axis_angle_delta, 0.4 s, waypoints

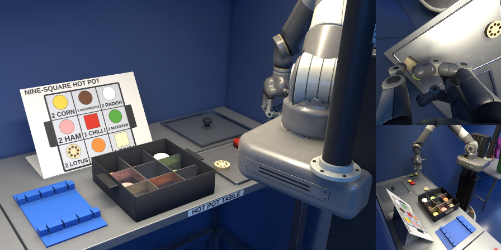R 407 -439 135, 2 2 -100, 71 70 3, 77, tips 0 -90 177, 30 -26 118, 0 10 189, -30 -26 118. Base. Camera -329 878 725, 61 -70 -38, -75 -67 3

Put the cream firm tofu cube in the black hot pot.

position: -1.2 -9.0 -1.6; rotation: -0.04 -0.01 1.00 2.6; gripper: 7.9; thumb: 0.0 -0.3 -0.1; index: 0.1 0.0 0.0; middle: 0.0 0.2 0.0; ring: 0.0 0.1 0.0
base: 0.0 0.0 0.0
